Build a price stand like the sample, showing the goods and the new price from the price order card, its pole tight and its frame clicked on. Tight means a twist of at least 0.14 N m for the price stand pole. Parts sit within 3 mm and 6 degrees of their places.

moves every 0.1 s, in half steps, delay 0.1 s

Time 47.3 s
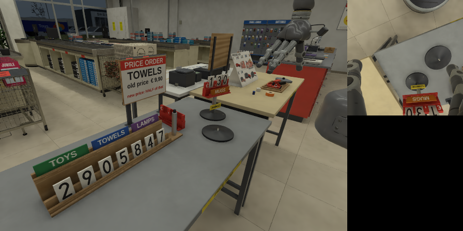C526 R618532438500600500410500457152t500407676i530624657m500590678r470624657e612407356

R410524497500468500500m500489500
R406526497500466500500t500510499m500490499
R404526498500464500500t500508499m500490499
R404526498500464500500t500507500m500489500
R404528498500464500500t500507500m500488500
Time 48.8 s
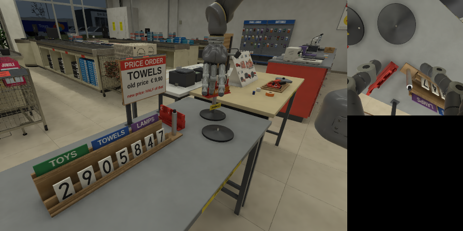C526 R540555436501600499489499401068t500445676i530625657m500537678r470625657e586422374

R409536498503466501500t500511500m500497500
R409538498501466502500t500512500
R410540497501464502500t500512500
R418544499501466502500t500503499m500494499
R426546498501468502500t500510497i500497502m500483495r500497502
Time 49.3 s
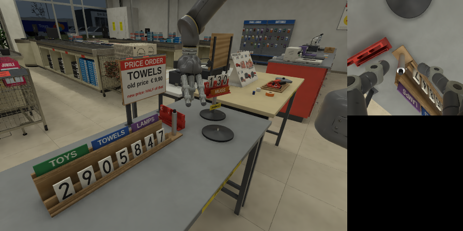C526 R517565435501600500520499402051t500459676i530625657m500533678r470625657e573435382

R444546499501474502500t500504499i500500499m500496499r500500499
R463542500501480502500t500512498i500497503m500490497r500497503
R483524500503488501500t500500501i500503498m500510503r500503498
hold
R502498499
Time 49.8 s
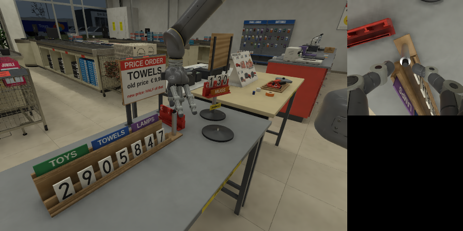C526 R504576435501600500541500409034t500468675i530624658m500526677r470624658e565447386

hold
hold
Rm500501500
R500514500t500502500m500496499
R499538498498500501500t500507499i500498502m500488497r500498502
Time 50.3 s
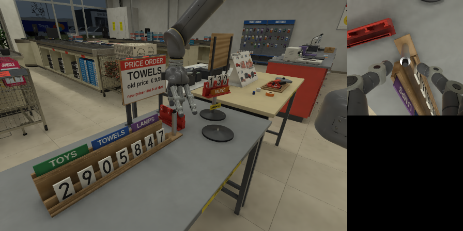C526 R504576435500600500541500409044t500465676i530625657m500532678r470625657e565447386

R499564498t500501500i500500499m500498500r500500499
R499584498t500509498i500498501m500488497r500498501
R499582498t500502501i500502498m500501502r500502498
R502564499t500505499i500503497m500494499r500503497
R503538501t500510498i500501499m500486496r500501499
